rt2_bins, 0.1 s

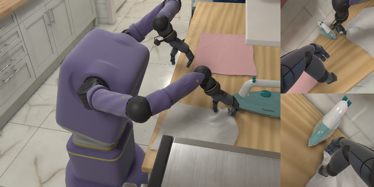R 690 -172 915, 0 1 -100, 100 -4 0, 50, tips 16 9 105, 26 74 106, 7 74 106. L 482 -3 1021, 1 0 -100, -100 6 -1, 53, tips 17 -6 106, 26 -74 106, 7 -74 106. Camera 656 -1144 1730, -25 76 -61, 96 27 -6

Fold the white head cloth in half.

0 128 128 129 128 128 128 106 129 127 128 128 128 128 128 128 128 129 128 128 128 128 126 107 128 125 128 128 133 128 128 133 128
